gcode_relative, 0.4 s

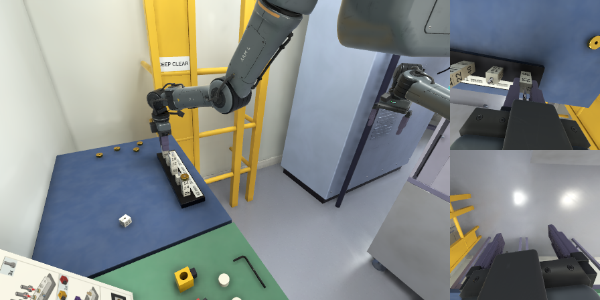R 300 -341 197, 0 0 -100, -87 -50 0, 94. L 463 555 73, 0 0 -100, 95 30 0, 24. Base. Camera -393 458 538, 85 -17 -50, -18 -98 3

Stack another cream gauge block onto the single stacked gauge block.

T2 G91 G1 X0.0 Y0.1 Z-0.5 A0.0 B0.0 C0.0 S40.6
